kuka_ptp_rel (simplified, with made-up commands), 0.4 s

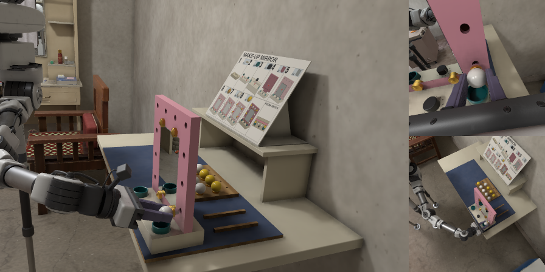R joints 79 72 -66 51 -55 64 -72, 813 -458 97, 84 43 -34, 45 -89 0, 32. Torso joints 549. Base. Camera 909 -1170 501, -2 96 -28, 100 4 7

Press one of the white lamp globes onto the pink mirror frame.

PTP_REL {A1 -1.75, A2 0.29, A3 0.11, A4 -1.09, A5 -0.08, A6 -0.80, A7 0.11}
GRIP(24.4)
